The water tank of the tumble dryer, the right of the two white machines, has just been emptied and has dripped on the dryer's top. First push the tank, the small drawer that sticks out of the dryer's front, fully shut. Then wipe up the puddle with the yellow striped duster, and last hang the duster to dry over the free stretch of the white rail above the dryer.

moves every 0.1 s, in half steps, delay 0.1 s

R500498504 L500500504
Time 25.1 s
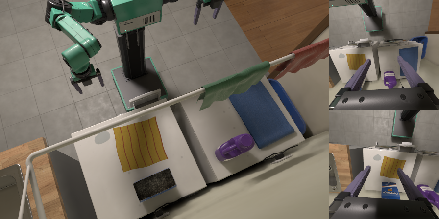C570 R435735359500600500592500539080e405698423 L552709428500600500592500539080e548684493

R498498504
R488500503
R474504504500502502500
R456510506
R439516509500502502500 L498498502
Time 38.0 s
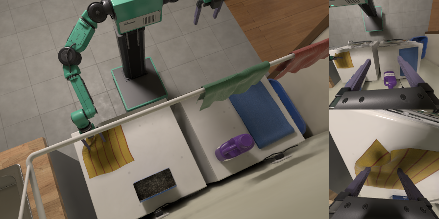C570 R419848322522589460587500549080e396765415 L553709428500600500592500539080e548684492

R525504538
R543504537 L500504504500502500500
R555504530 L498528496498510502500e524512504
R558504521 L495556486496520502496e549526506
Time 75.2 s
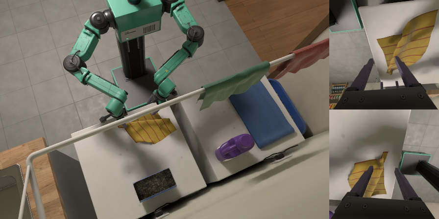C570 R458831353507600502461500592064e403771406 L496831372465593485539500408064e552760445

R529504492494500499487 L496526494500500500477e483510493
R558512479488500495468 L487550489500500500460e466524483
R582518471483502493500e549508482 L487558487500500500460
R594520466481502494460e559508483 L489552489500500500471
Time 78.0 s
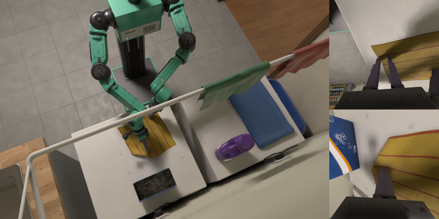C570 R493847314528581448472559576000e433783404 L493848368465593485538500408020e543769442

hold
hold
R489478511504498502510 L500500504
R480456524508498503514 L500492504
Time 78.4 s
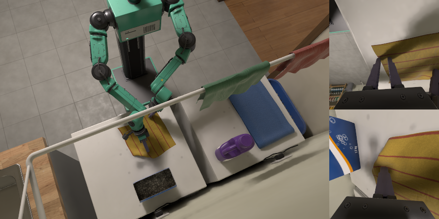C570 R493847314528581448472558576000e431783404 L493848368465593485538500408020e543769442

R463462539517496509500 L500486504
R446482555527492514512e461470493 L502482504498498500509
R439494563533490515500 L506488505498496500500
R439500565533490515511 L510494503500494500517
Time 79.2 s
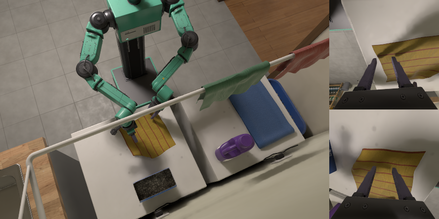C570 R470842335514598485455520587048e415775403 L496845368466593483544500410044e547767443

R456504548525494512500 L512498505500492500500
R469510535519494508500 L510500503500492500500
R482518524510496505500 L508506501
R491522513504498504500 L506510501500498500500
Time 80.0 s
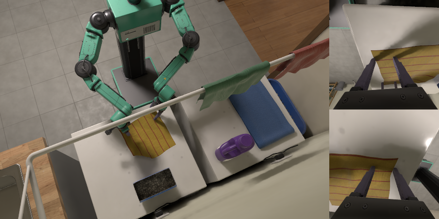C570 R461848344506600503450501586054e415776403 L499848368467593481549500413052e548768444

R500506502 L500506504500500500503
L500506504500500500503
R500506502 L500506504502500500503
hold
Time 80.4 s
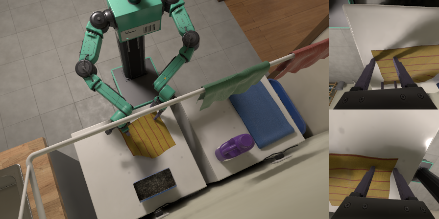C570 R461848344506600503450500586054e416776403 L499848368467592481550500413055e548768444

L500506504500500498497
hold
hold
R500506502500500500490 L502508502502500500490
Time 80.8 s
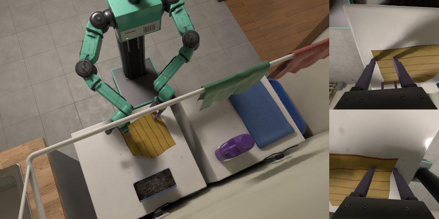C570 R461848344506600503450500586054e416776403 L499848368467593481550499413052e548768444

R500506502500500500490 L502508502502500500490
R500506502502500500490 L502506502500500500490
R502506502502500500490 L502506502500500500490
R502506502500500500490 L502508502500500498490
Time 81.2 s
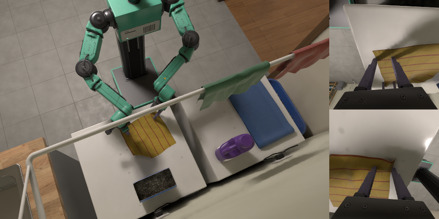C570 R461848344506600504450500587044e416776403 L499848368467592481550500413033e548768444

R500506502500500500490 L500508502502500498490
L500506502502500500490
L502506500500500500490
R500506502500500500490 L500506502500500500490
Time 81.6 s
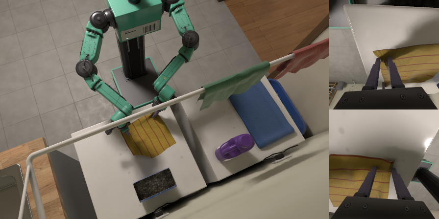C570 R461848344506600503450500587034e416776403 L499848368467593481550500413015e548768444

R500506502500500498490 L500506504500500500493
R498506502500500500490 L500506504500500498493
R498506502500500500490 L500506504502500498494
R500506502502500500492 L500506502502502500494
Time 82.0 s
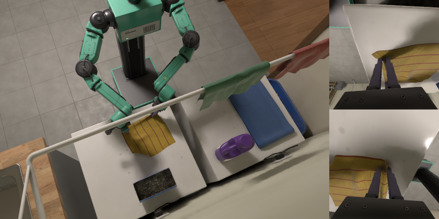C570 R461848344506600503450500586016e416776403 L499848368468593480550499413011e548768444

R500506502502500500492 L500506502502502500495
hold
hold
hold
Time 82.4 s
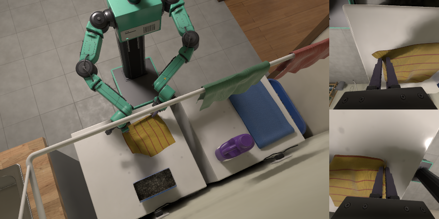C570 R461848344506600503450500586006e416776403 L499848368467593481549500413011e548768444

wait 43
R500504502e502490498 L500504502
R500494502e500484498 L500494502e496488500
R500480502500500500495e502476500 L500480502e498472498
R498464502e502466500 L500464504e500464500
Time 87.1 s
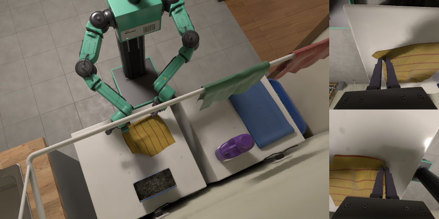C570 R461847344506600504450500586005e416773403 L499846368467593482549500413003e548765444

R500448504e500460500 L500450506e500460502
R500450506e502462500 L500452506e500460500
R500460504e506466500 L502460504e498466500
R500466502e508468499 L502468504e496470500
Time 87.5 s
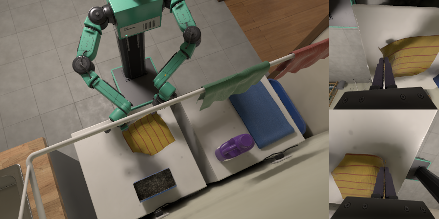C570 R461837344506600503450500586003e415765403 L498836368467593482549500413003e548757444

R500464502e506464500 L502466502e498466500
R500464504e504464500 L500462502e498466500
R500464504e506466500 L500462504e498468500
R500460504e506464500 L500462506e498466500
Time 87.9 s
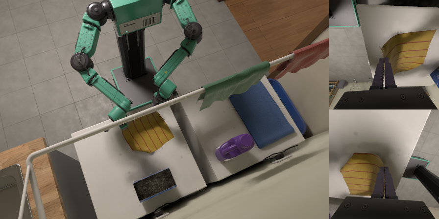C570 R461829344506600504450500586003e415757403 L499829368467593482549500413003e548749444

R500462504e506464500 L502462504e498466498
R500462504e506466500 L502462502e498466498
R502464502e508468499 L500466502e496468498
R500466502e508468499 L500466504e498470500
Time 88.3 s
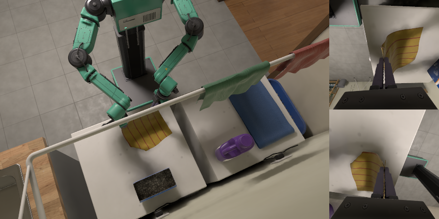C570 R461821344506600504450500586003e415749403 L499821368467593482549500413003e548741444

R500464504e506466500 L500464504e498468500
R500462504e506464500 L502462504e498466500
R500464504e506464500 L502464504e496466498
R500470504e508468499 L500472504e496470498
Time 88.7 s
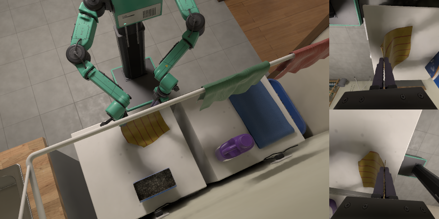C570 R461814344506600504450500586003e415741403 L499813368467593482549500413003e548733444

R500482504e510478499 L500482504e494482499
hold
hold
hold
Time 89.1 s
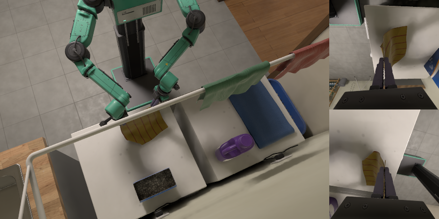C570 R461812344506600504450500586003e416738403 L499811368467593482549500413003e548731444

hold
hold
R502464502494502497500 L504466500494500497500
R506432500488504495500 L508434495487502493500
R506412501483504493500 L510412495485504489500
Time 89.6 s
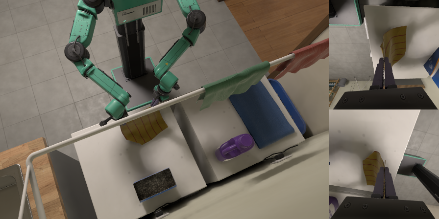C570 R461807343508600500451503587003e411736404 L499807367469593479549497413003e550726445

R506404501481504492500 L512404495483504487500
R510400499479504490500 L513402493481502488500e519440514
R512400497477504490500 L515402491479502488500e515438515
R512402497477504490500 L517402491477502486500
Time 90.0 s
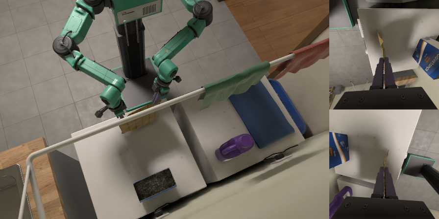C570 R463787343514598485454520587002e402730407 L502786365477592467546480413003e555714448

R514402499475504488500 L517402493477502486500
R514402499473502488500 L518404495475502486500
R516404501473502486500 L520404494475502484500
R516406501473504486500 L520406494475502484500e508460521
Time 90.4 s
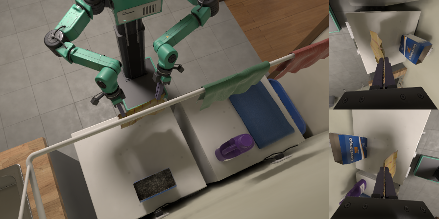C570 R466765342522591466459540582002e396726410 L505765363487586451541459418003e559704453

R516408501471504486500 L520410494473502484500e506462522
R516410501471502486500e485482509 L520412494472500482500e506468522
R516410501471502486500 L520412494472500482500e506472520
R516410499473504486500 L519412492473500484500e506472520
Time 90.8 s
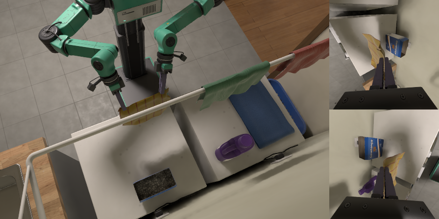C570 R469746341530579447466561572002e392722412 L509745361497575434534439429003e560696458

R518410500473502484500 L521412492473500484500
R516410501471502484500 L522410494473500484500
R516410501471502486500 L520408494473500484500
R518406499471502486500 L520408496473500484500
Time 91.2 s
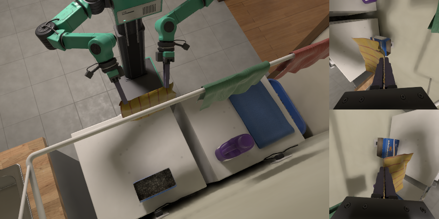C570 R472726341536562431475578558002e391721413 L513726359505560420525422443003e562691462

R520404498471500486500 L520406496471500486500e502480520
R518404497471500488500 L520404496471500488500
R518402497471500488500 L518402499471498488500
R518402499471500488500 L520402498473498488500
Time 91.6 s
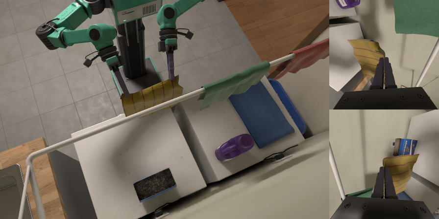C570 R476706340541543420483590540002e393719411 L517706357510541409517410461003e562688466

R518402499473500488500 L518402499473500490500
R518400499473500488500 L518404499473500490500e499488514
R518402499473500490500e525482486 L520402498473500490500e497486512
R518402499473500490500 L518402500475500488500e497490508
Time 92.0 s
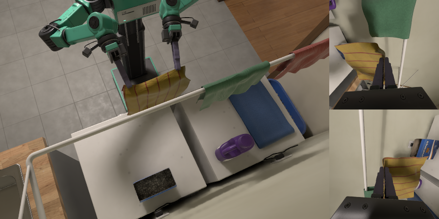C570 R480684339544523413491597521002e399716408 L521685356513521403509403480003e562685470

R518402500473500488500 L518402500475500488500e496492504
R516402501473500488500 L518402500475500490500e496494502
R516402499473500488500 L518402500473500490500e494494500
R518402499475500490500 L518402499473500490500
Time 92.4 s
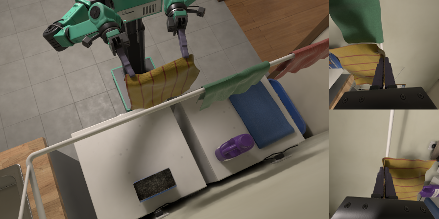C570 R484663338545502411499600502002e405712405 L525663356514502401501400498003e561683471

R518402500475500490500 L518402499475500490500
R516402501473500488500 L516402501475500490500
R516406499473500488500 L516406503475500490500
R512420501479500492500 L514422501479500492500
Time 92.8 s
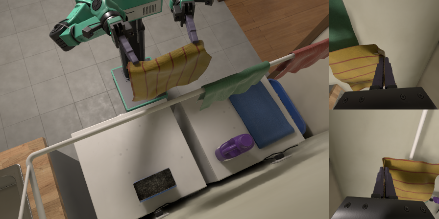C570 R488642337544482412507598484002e414707403 L529642355514483402493402516003e559682469

R510440503483500493500 L510440501483500493500e489496491
R504468504 L504466504490500495500
R500490504496500498500
hold
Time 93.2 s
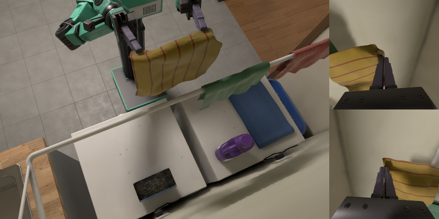C570 R490632336544473414510596475002e418705403 L531632354513473404489404525003e558681468

R498498502
hold
hold
hold
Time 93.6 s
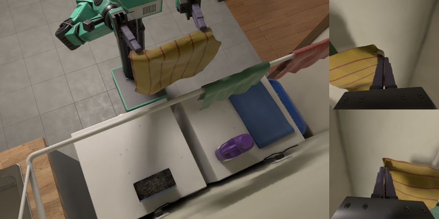C570 R489632336544472414511596474002e418705403 L531632354513473405489404526003e558681468

R500498506 L500498506
R499498508
hold
R498498504
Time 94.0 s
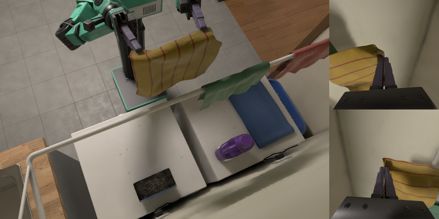C570 R489632337544472414511596474002e418705403 L531632354513473405489404526003e558681468

hold
hold
L500498504
hold
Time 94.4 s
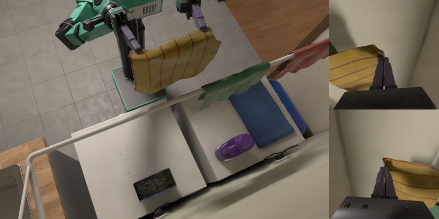C570 R489632337544472414511596474002e418705403 L531632354513473405489404526003e558681468

hold
hold
hold
hold
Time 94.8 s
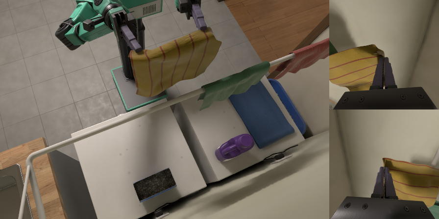C570 R489632337544472414511596474002e418705403 L531632354513473405489404526003e558681468

hold
hold
hold
hold
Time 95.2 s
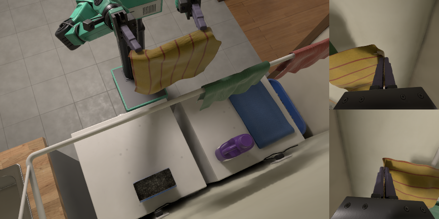C570 R489632337544472414511596474002e418705403 L531632354513473405489404526003e558681468

R513478483494500497500 L513478485494500499500
R525458462487500493500 L525458464488500495500
R536454447483500493500 L536456447483500493500
R539460441481502494500 L541460440481500494500
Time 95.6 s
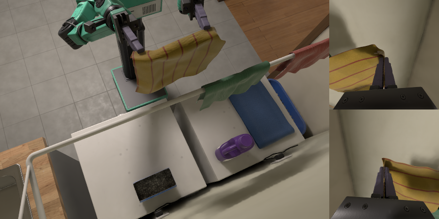C570 R492626331543467416513594469002e427702402 L534626349512467406487406531003e553683462

R537476443483502493500 L539476443483500493500
R530492449485500493500 L532494449488500495500
R521516460492500497500 L523518460
R513538467498500500500 L515538467500500500500
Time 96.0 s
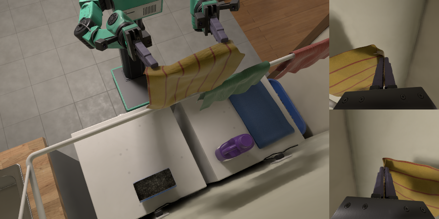C570 R501623317541457420517590460002e440702403 L542623335510458410483410540003e542691450

R508548471504500502500 L510548473504500502500
R504554476508500503500 L504554478506500503500
R494554478508500503500 L496556480506500503500
R482554479508500503500 L483554483508500503500
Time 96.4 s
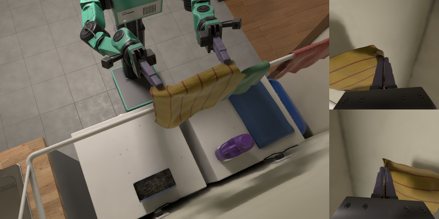C570 R502634310542460418515592463002e440707402 L544634328511462408485408537003e539697445

R465546485508500503500 L465546489508498503500
R449538492506500503500 L450538496506498503500
R442534497506500503500 L442534499506500503500
R442534497506500501500e444510499 L442534497506500501500
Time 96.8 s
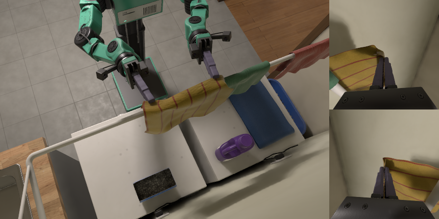C570 R494644306543466416513594468002e429712400 L536644324512467406487406532003e540698445

R445534495506500501500e448510502 L446536497506500501500e481502494
R449534494506500503500 L450536498506500503500
R456536506506500503500 L454536508508500503500
R461538519508500503500 L461540519508500503500
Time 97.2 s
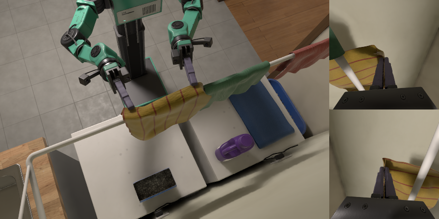C570 R482652305543471415511596473002e416715401 L523652322513472405489404527003e538699444

R471536533508500503500 L473538534508500503500
R481538542508500505500 L481538542508500503500
R491542535508500505500 L491542535508500505500
R496546520510500505500 L498548522510500505500
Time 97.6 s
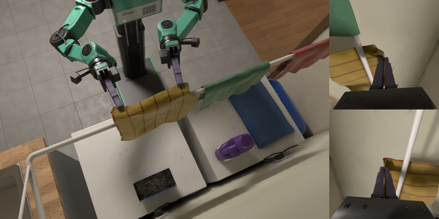C570 R476661311544477413509597479002e405719404 L517661329513478403491403521003e546699447

R501550508510500505500 L501550510510500503500
R500552502510500503500 L500552502510500503500
R500552502510500503500 L500552502510500505500
R500550506510500505500 L500550506510500505500e510508503
